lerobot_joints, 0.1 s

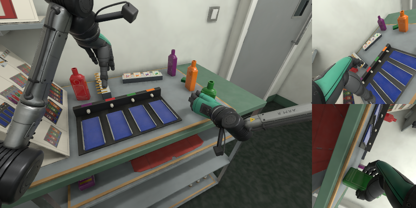R joints -46 133 24 118 -12 -50 57, 607 -260 70, 79 -52 -34, 55 84 0, 56, tips 15 11 124, 21 82 125, 4 82 125, -12 82 122, -27 84 109. L joints 71 8 -25 96 19 -115 29, 577 93 227, 0 0 -100, -100 0 0, 96, tips 15 12 123, 21 -106 124, 4 -106 125, -13 -107 122, -28 -104 102. Torso joints 229. Base. Head -6 29. Camera 154 -9 424, 80 -9 -60, -10 -99 1
{"right_j1.pos": -46.5, "right_j2.pos": 133.1, "right_j3.pos": 23.9, "right_j4.pos": 117.6, "right_j5.pos": -12.3, "right_j6.pos": -49.7, "right_j7.pos": 57.1, "right_grip.pos": 58, "right_thumb_x.pos": 15.4, "right_thumb_y.pos": 11.3, "right_thumb_z.pos": 124.3, "right_index_x.pos": 20.9, "right_index_y.pos": 82.2, "right_index_z.pos": 125.3, "right_middle_x.pos": 4.2, "right_middle_y.pos": 82.4, "right_middle_z.pos": 125.4, "right_ring_x.pos": -12.2, "right_ring_y.pos": 82.4, "right_ring_z.pos": 121.6, "right_little_x.pos": -27.4, "right_little_y.pos": 83.5, "right_little_z.pos": 109.4, "left_j1.pos": 70.6, "left_j2.pos": 8.0, "left_j3.pos": -25.4, "left_j4.pos": 95.8, "left_j5.pos": 19.2, "left_j6.pos": -115.1, "left_j7.pos": 28.9, "left_grip.pos": 100, "left_thumb_x.pos": 15.0, "left_thumb_y.pos": 12.0, "left_thumb_z.pos": 123.1, "left_index_x.pos": 21.1, "left_index_y.pos": -105.7, "left_index_z.pos": 124.2, "left_middle_x.pos": 4.0, "left_middle_y.pos": -106.2, "left_middle_z.pos": 125.3, "left_ring_x.pos": -12.5, "left_ring_y.pos": -106.9, "left_ring_z.pos": 121.5, "left_little_x.pos": -28.1, "left_little_y.pos": -104.4, "left_little_z.pos": 102.2, "t1.pos": 229.3, "forward.pos": 0.0, "left.pos": 0.0, "turn_left.pos": 0.0, "pan.pos": -5.8, "tilt.pos": 28.7}

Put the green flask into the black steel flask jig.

{"right_j1.pos": -46.5, "right_j2.pos": 133.1, "right_j3.pos": 23.9, "right_j4.pos": 117.6, "right_j5.pos": -12.3, "right_j6.pos": -49.7, "right_j7.pos": 57.1, "right_grip.pos": 42, "right_thumb_x.pos": 15.4, "right_thumb_y.pos": 15.3, "right_thumb_z.pos": 124.3, "right_index_x.pos": 20.9, "right_index_y.pos": 80.2, "right_index_z.pos": 125.3, "right_middle_x.pos": 4.2, "right_middle_y.pos": 81.4, "right_middle_z.pos": 125.4, "right_ring_x.pos": -12.2, "right_ring_y.pos": 77.4, "right_ring_z.pos": 121.6, "right_little_x.pos": -27.4, "right_little_y.pos": 78.5, "right_little_z.pos": 109.4, "left_j1.pos": 70.6, "left_j2.pos": 8.0, "left_j3.pos": -25.4, "left_j4.pos": 95.8, "left_j5.pos": 19.2, "left_j6.pos": -115.1, "left_j7.pos": 28.9, "left_grip.pos": 100, "left_thumb_x.pos": 15.0, "left_thumb_y.pos": 12.0, "left_thumb_z.pos": 123.1, "left_index_x.pos": 21.1, "left_index_y.pos": -105.7, "left_index_z.pos": 124.2, "left_middle_x.pos": 4.0, "left_middle_y.pos": -106.2, "left_middle_z.pos": 125.3, "left_ring_x.pos": -12.5, "left_ring_y.pos": -106.9, "left_ring_z.pos": 121.5, "left_little_x.pos": -28.1, "left_little_y.pos": -104.4, "left_little_z.pos": 102.2, "t1.pos": 229.3, "forward.pos": 0.0, "left.pos": 0.0, "turn_left.pos": 0.0, "pan.pos": -5.8, "tilt.pos": 28.7}
